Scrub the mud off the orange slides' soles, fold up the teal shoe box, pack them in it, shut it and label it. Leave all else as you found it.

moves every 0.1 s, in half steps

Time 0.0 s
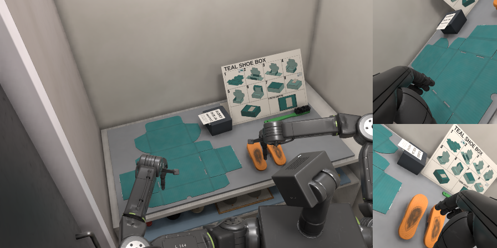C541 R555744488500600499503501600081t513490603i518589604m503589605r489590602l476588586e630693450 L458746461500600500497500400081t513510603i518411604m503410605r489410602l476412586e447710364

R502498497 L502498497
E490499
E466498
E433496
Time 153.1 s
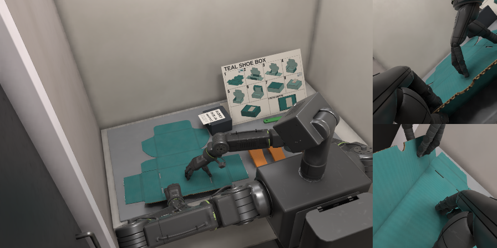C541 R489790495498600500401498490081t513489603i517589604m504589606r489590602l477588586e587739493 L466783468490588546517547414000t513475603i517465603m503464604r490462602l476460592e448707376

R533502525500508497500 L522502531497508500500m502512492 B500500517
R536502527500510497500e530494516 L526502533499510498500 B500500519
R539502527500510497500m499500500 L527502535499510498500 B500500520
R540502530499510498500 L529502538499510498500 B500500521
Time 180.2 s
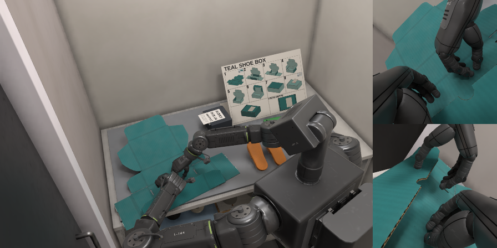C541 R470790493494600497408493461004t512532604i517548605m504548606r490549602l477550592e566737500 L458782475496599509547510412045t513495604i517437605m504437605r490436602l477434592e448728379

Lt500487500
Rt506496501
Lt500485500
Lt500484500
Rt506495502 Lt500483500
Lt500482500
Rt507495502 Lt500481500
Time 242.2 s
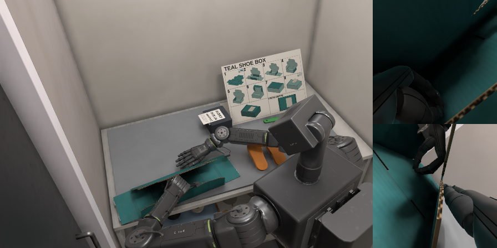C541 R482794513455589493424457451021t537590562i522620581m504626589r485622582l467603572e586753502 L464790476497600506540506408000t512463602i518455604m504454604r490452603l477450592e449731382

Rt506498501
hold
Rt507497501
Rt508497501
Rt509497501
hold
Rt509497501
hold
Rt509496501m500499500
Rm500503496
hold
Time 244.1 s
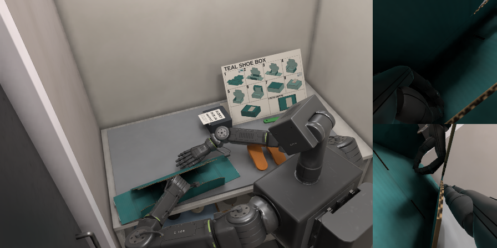C541 R482794513455589493424457451022t537590562i522620581m504628587r485622582l467603572e586753502 L464790476497600506540506408000t512463602i518455604m504454604r490452603l477450592e449731382

Rt508497501m500500499
Rm500500499
Rm500503496
Rt509497501m500503496
hold
hold
hold
Rt508497502
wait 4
Rt507498502
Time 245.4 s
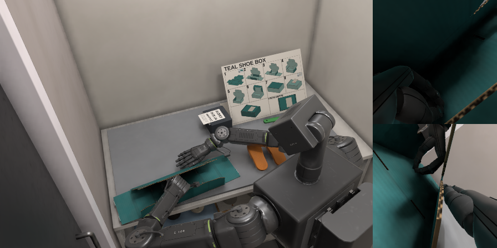C541 R482794513455589493424457451021t537589562i522620581m504626589r485622582l467603572e586753502 L464790476497600506540506408000t512463602i518455604m504454604r490452603l477450592e449731382

Rm500499500
Rm500503496
Rt506497501
hold
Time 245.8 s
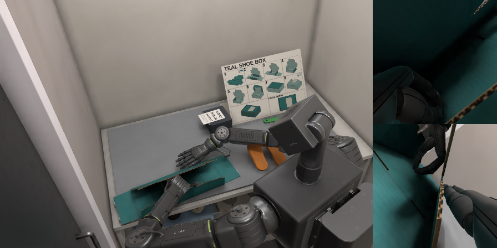C541 R482794513455589493424457451021t536590562i522620581m504626589r485622582l467603572e586753502 L464790476497600506540506408000t512463602i518455604m504454604r490452603l477450592e449731382

Rt508497501m500503496
Rt511496501m500499500
Rt510497501m500502497
Rm500503496
hold
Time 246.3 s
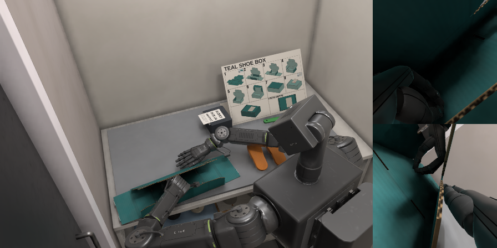C541 R482794513455589493424457451021t537590562i522620581m504626590r485622582l467603572e586753502 L464790476497600506540506408000t512463602i518455604m504454604r490452603l477450592e449731382

hold
Rt508498502m500503496
Rt509497501
Rt508497501
hold
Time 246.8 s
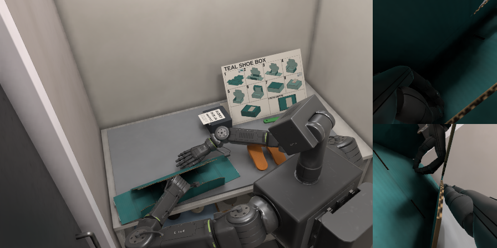C541 R482794513455589493424457451021t537590562i522620581m504626589r485622582l467603572e586753502 L464790476497600506540506408000t512463602i518455604m504454604r490452603l477450592e449731382

Rt510496501
hold
Rt509497502
Rt509497502
Rt508497502
Rt507497502
hold
Rm500499500
Rm500503496
Rt507498501
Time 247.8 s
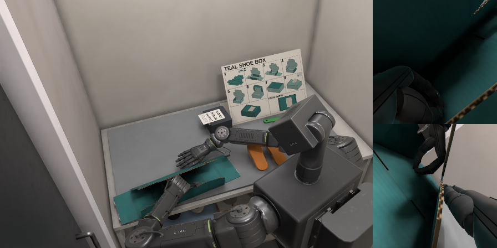C541 R482794513455589493424457451021t536589562i522620581m504625591r485622582l467603572e586753502 L464790476497600506540506408000t512463602i518455604m504454604r490452603l477450592e449731382

hold
Rt506498501m500503496
hold
Rm500499500
Rt506498502m500503497
hold
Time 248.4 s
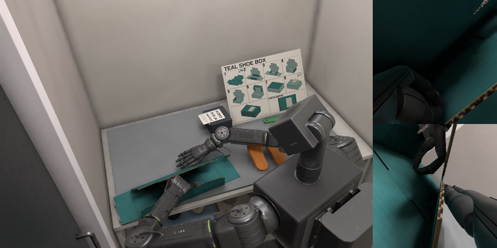C541 R482794513455589493424457451021t536590562i522620581m504625590r485622582l467603572e586753502 L464790476497600506540506408000t512463602i518455604m504454604r490452603l477450592e449731382

Rt505498502
Rm500500499
Rt505498502m500500499
Rm500500499
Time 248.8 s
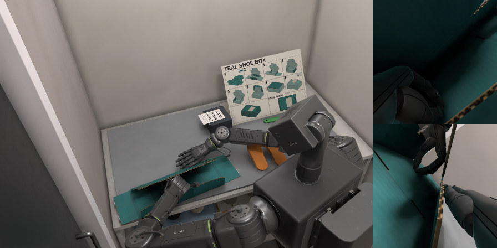C541 R482794513454589493424457451021t536590562i522620581m504626589r485622582l467603572e586753502 L464790476497600506540506408000t512463602i518455604m504454604r490452603l477450592e449731382

Rt506498501m500503496
Rt505498501m500503496
Rt506498501
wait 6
Rm500499500
Rm500503496
hold
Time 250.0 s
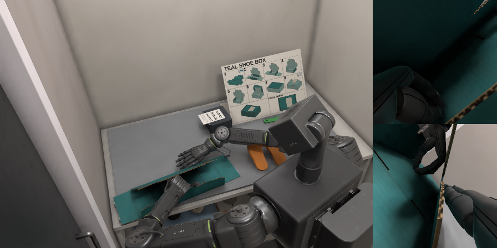C541 R482794513455589493424457451020t536590562i522620581m504625590r485622582l467603572e586753502 L464790476497600506540506408000t512463602i518455604m504454604r490452603l477450592e449731382

hold
Rm500503496
hold
Rm500499500
Rm500503497
hold
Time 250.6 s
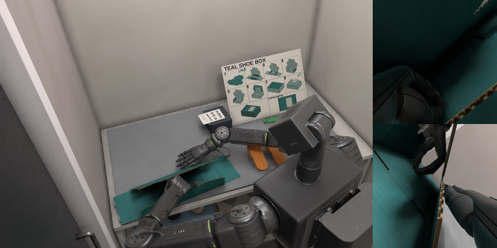C541 R482794513455589493424457451020t536590562i522620581m504625590r485622582l467603572e586753502 L464790476497600506540506408000t512463602i518455604m504454604r490452603l477450592e449731382

hold
Rm500500499
Rm500500499
Rm500500499
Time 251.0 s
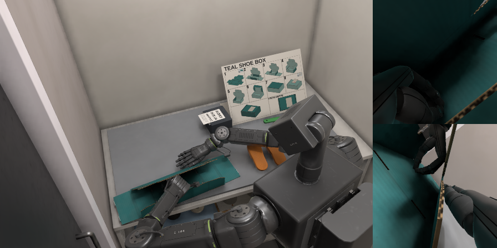C541 R482794513455589493424457451021t536590562i522620581m504626589r485622582l467603572e586753502 L464790476497600506540506408000t512463602i518455604m504454604r490452603l477450592e449731382

Rm500503496
Rm500503496
hold
Rt507498502
hold
Rt506498502
Rt505498502
Rt508496501
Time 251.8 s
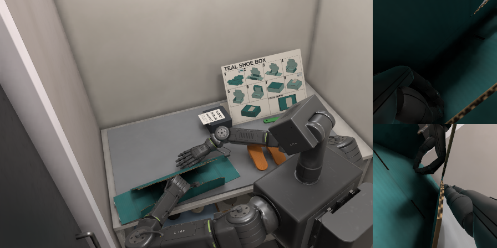C541 R482794513455589493424457451020t536590562i522620581m504626589r485622582l467603572e586753502 L464790476497600506540506408000t512463602i518455604m504454604r490452603l477450592e449731382

hold
Rt510496501
hold
Rm500499500
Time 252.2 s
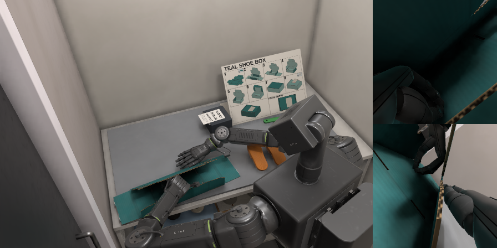C541 R482794513455589493424457451021t537589562i522620581m504626589r485622582l467603572e586753502 L464790476497600506540506408000t512463602i518455604m504454604r490452603l477450592e449731382

Rt508497502m500503496
Rt509497501
Rt508497502
Rm500503496
Rt508497501
Rt507498501m500499500
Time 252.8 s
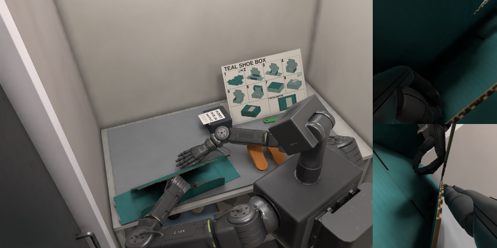C541 R482794513455589493424457451021t537589562i522620581m504626589r485622582l467603572e586753502 L464790476497600506540506408000t512463602i518455604m504454604r490452603l477450592e449731382

Rt508497501m500503497
Rt508498501
Rt507498502
Rm500500499
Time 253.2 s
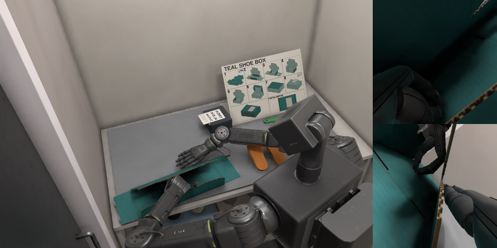C541 R482794513455589493424457451022t537590562i522620581m504628587r485622582l467603572e586753502 L464790476497600506540506408000t512463602i518455604m504454604r490452603l477450592e449731382

Rm500500499
Rt507497501m500500499
Rm500503496
Rt508497501m500503496
